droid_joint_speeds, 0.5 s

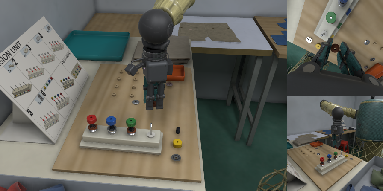R joints 102 4 77 95 -79 -77 -129, 639 244 941, 1 0 -100, 60 -80 0, 25. Torso joints 630. Base. Camera 374 843 1426, 36 -73 -58, -90 -44 0

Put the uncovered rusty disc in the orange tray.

[-0.02, 0.39, -0.10, 0.18, -0.08, 0.05, -0.03, 0.83, 0.002, 0.000, 0.000, 0.000]
